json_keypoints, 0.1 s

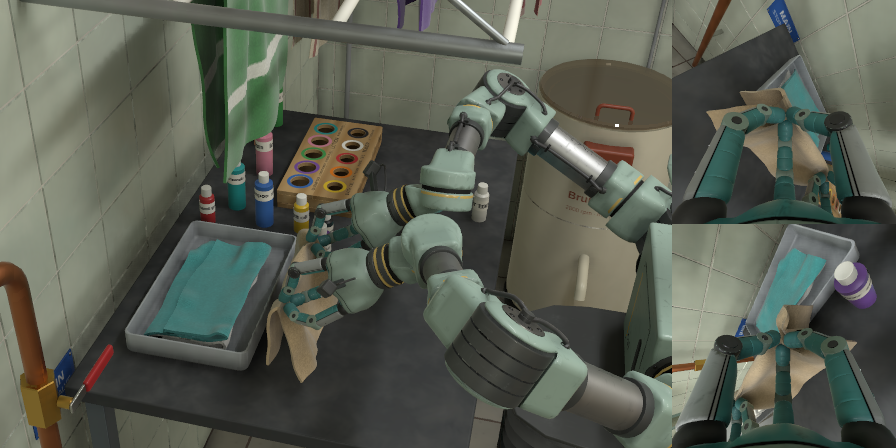R 604 -45 143, 82 0 -58, -58 -1 -82, 5, tips 0 -13 144, 8 4 142, -9 4 142. L 604 114 147, 82 0 -57, 57 0 82, 3, tips 0 12 144, 8 -3 142, -8 -3 142. Base. Camera 327 1129 1027, 17 -80 -57, -97 -23 3
{"right": {"points": [506.5, -45.6, 212.0, 611.5, -45.3, 152.6, 597.2, -45.5, 132.4], "thumb": [0.0, -12.7, 144.0], "index": [8.1, 3.8, 141.8], "middle": [-8.8, 3.6, 142.4]}, "left": {"points": [505.7, 113.9, 215.8, 610.8, 114.1, 156.7, 597.9, 113.9, 138.1], "thumb": [0.0, 11.6, 143.9], "index": [7.9, -2.5, 142.3], "middle": [-7.6, -2.8, 142.5]}, "base": [0.0, 0.0, 0.000]}

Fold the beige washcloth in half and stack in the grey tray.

{"right": {"points": [510.9, -47.3, 217.0, 619.9, -46.9, 163.1, 597.0, -47.1, 131.1], "thumb": [0.0, 11.4, 128.1], "index": [-18.0, -10.4, 120.3], "middle": [18.3, -10.7, 119.6]}, "left": {"points": [509.7, 112.4, 220.3, 620.0, 112.6, 168.7, 595.9, 112.4, 134.2], "thumb": [0.0, -11.6, 128.6], "index": [-19.8, 11.5, 118.7], "middle": [19.9, 11.6, 118.8]}, "base": [0.1, 0.0, 0.000]}
